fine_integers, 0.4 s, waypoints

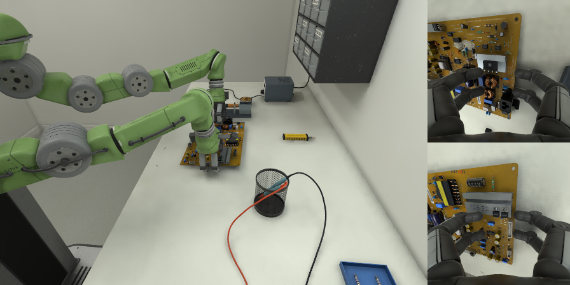R 635 212 17, 11 32 -94, -4 -94 -33, 48, tips 18 -32 131, 18 31 130, -18 32 130, -18 -32 131. L 624 443 17, 5 -34 -94, 10 94 -33, 48, tips 18 32 132, 18 -32 131, -18 -32 131, -18 32 131. Camera 720 -398 504, -12 82 -56, 99 11 -4
63464,21212,1736,-28020,799,-1474,4765,1842,-3222,13063,1842,3143,13041,-1842,3192,12976,-1842,-3174,13100,62393,44282,1696,1417,30290,-5241,4816,1845,3192,13201,1842,-3224,13105,-1842,-3243,13097,-1842,3223,13083

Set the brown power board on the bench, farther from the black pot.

63069,20985,938,-27936,772,-1384,2947,1842,-3216,13065,1842,2434,12929,-1842,1965,12587,-1842,-3221,13054,62616,44408,963,1386,30145,-5385,3087,1845,2498,13214,1842,-3181,13095,-1842,-3186,13087,-1842,2238,12472
